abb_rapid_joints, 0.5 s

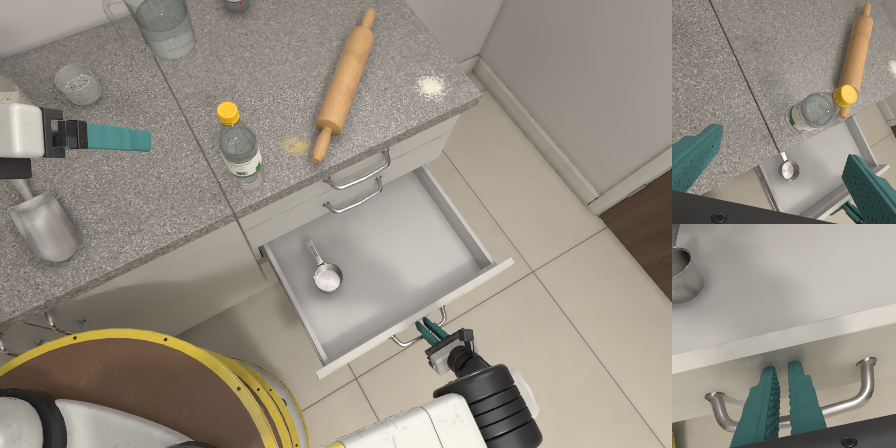R joints 54 85 -9 70 67 53 22, 500 -476 73, 49 49 -72, 71 -71 0, 11. L joints 10 -16 21 131 3 32 -162, 480 77 702, 54 -18 -82, 10 -96 27, 110. Camera 277 -269 1150, 37 7 -93, 27 -96 3
T_ROB_R: MoveAbsJ [54.2,85.1,-9.4,69.5,66.9,52.6,21.7], vmax, fine, tool0;
T_ROB_R: g_MoveTo 10.9;
T_ROB_L: MoveAbsJ [9.6,-15.9,20.8,130.7,3.0,31.7,-162.5], vmax, fine, tool0;
T_ROB_L: g_MoveTo 110.0;

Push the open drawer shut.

T_ROB_R: MoveAbsJ [46.9,85.1,-4.3,72.2,71.2,45.0,23.0], vmax, fine, tool0;
T_ROB_R: g_MoveTo 10.8;
T_ROB_L: MoveAbsJ [9.6,-16.0,20.9,130.7,2.9,31.7,-162.4], vmax, fine, tool0;
